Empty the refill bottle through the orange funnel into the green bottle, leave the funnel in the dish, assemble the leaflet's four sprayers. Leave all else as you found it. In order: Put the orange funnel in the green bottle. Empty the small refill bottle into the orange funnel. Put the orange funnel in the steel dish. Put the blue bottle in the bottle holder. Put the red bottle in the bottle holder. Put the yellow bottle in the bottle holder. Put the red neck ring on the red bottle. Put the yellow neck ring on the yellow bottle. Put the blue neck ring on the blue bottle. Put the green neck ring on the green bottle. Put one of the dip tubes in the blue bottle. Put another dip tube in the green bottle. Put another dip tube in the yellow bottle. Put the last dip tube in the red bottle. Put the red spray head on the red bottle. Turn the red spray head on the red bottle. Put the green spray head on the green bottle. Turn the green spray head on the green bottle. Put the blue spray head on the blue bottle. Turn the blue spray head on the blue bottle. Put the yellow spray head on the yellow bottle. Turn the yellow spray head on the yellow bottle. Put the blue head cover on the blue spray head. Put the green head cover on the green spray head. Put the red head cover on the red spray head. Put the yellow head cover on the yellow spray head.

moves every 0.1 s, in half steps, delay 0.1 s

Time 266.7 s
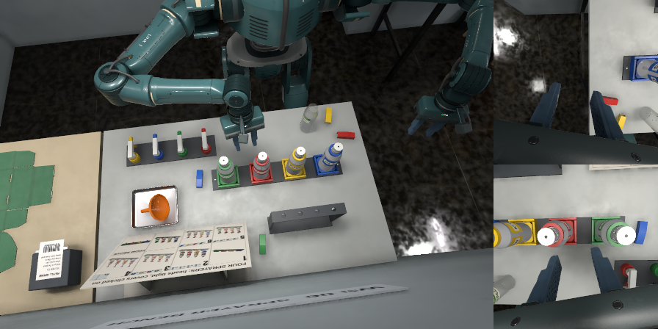C570 R488700343508597479405501469041e411650363 L617695350498599486401500513040e645642428

R421504532514510504500
R423504530513510506500
R428504529513510506503
R434512528512510504500
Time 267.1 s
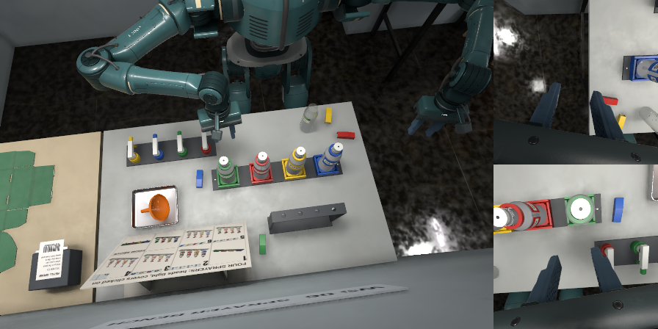C570 R472700350504599488403501476041e398650374 L617695350498599486401500513040e645642428

R442520525510508503496
R455532522510506503500
R465542518508506503500
R472554516e486506526
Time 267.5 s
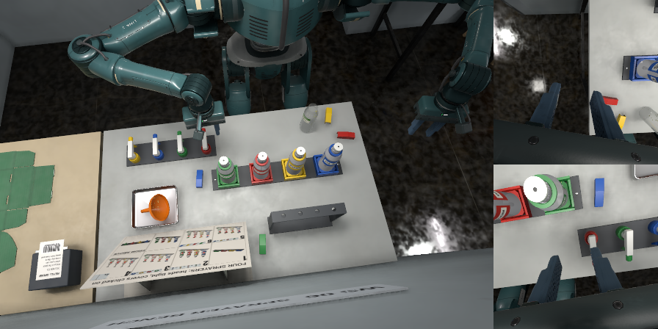C570 R460705355501600495402500482040e390651384 L617695350498599486401500513040e645642428

R476562515504504501497
R478564513
R478566513502504500500
R480562514502502500500
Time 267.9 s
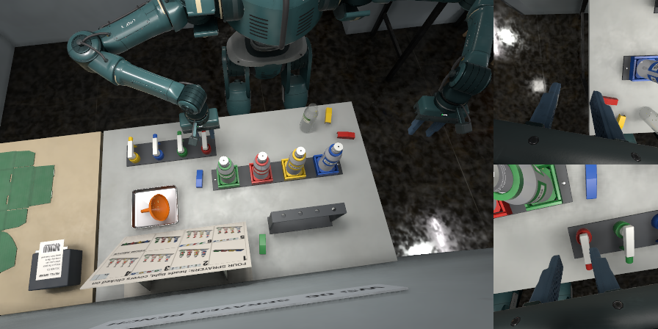C570 R455719358501600498401500484037e387653390 L617695350498599486401500513040e645641428

R482558514502502500500
R487550510502502500500
R491542509502502500500
R493528507
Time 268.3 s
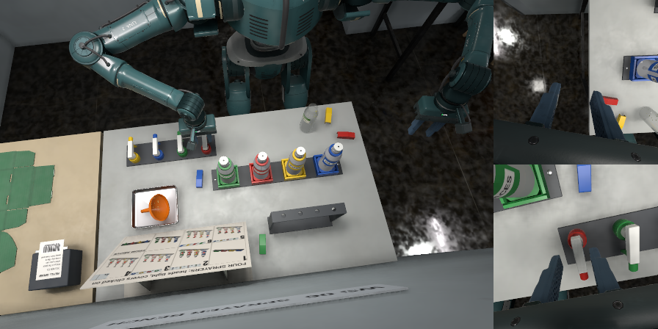C570 R452730361500600500401500486037e386656393 L617695350498599486401500513040e645641428

R496516503
R498506502
R500502500
hold
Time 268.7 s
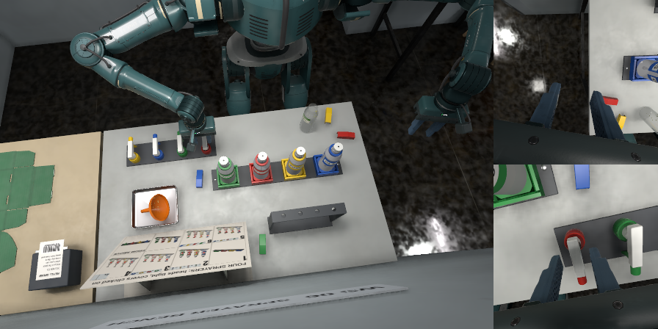C570 R451734362500600500401500486037e386657393 L617695350498599486401500513040e645641428

hold
hold
R500502500
R500506500500502500500
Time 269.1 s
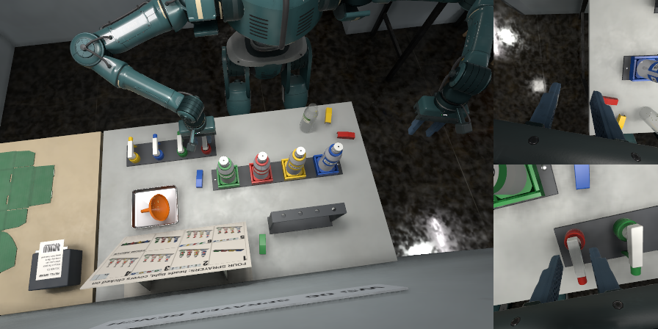C570 R451734362500600500401500486037e386657393 L617695350498599486401500513040e645641428

R502510500
R502510502500502500503
R502510502
R502512502500500500496
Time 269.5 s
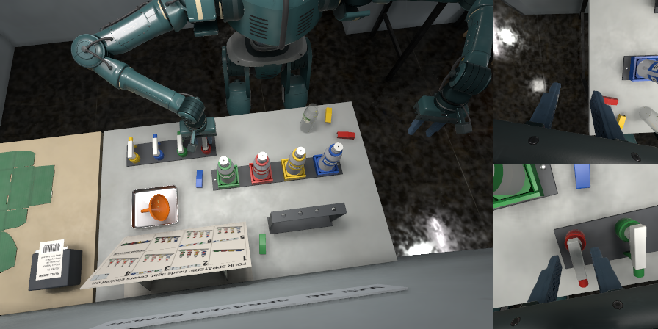C570 R451735362500600500401500488040e386657393 L617695350498599486401500513040e645641428

R502512500
R500512500500500500497
R500510500
R500510500
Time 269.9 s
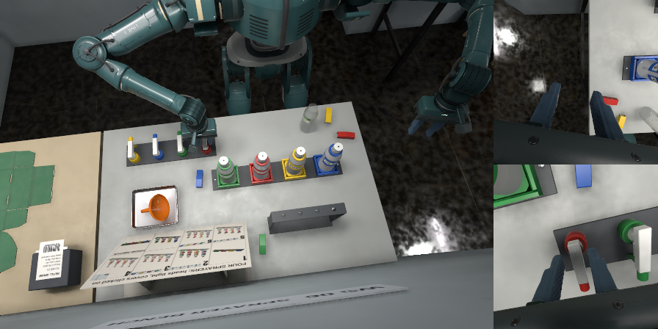C570 R451738362500600500401500487033e387658392 L617695350498599486401500513040e645641428

R500510500
R498512500500500500496
R498510500
R500510498
